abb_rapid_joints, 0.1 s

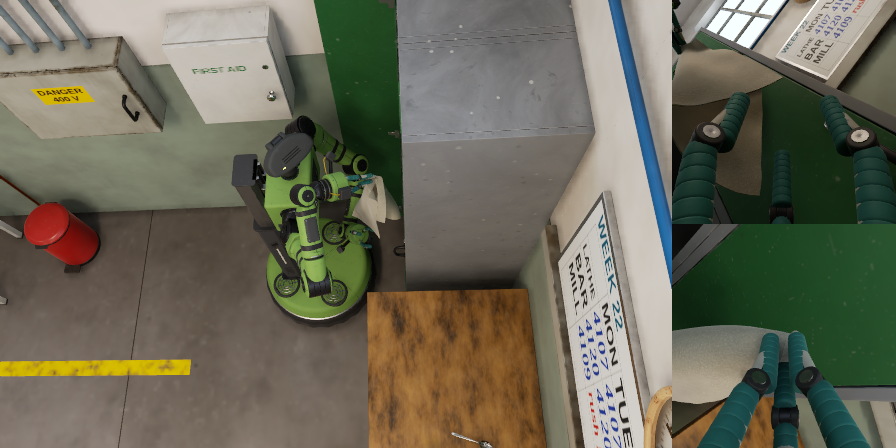R joints 145 54 -63 113 -74 90 -41, 342 -140 534, 82 41 -41, 36 19 91, 8. L joints 41 -1 -116 81 -109 -91 -112, 311 -159 87, 41 -43 80, 12 -84 -52, 60. Torso joints 691. Camera 445 -985 2159, -11 39 -91, 99 1 -12
T_ROB_R: MoveAbsJ [144.7,53.7,-62.5,113.0,-74.4,89.5,-40.9], vmax, fine, tool0;
T_ROB_R: g_MoveTo 8.5;
T_ROB_L: MoveAbsJ [41.3,-0.5,-115.8,81.3,-108.9,-91.3,-111.8], vmax, fine, tool0;
T_ROB_L: g_MoveTo 60.1;
Set_torso [690.8];

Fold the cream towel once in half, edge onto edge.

T_ROB_R: g_MoveTo 5.0;
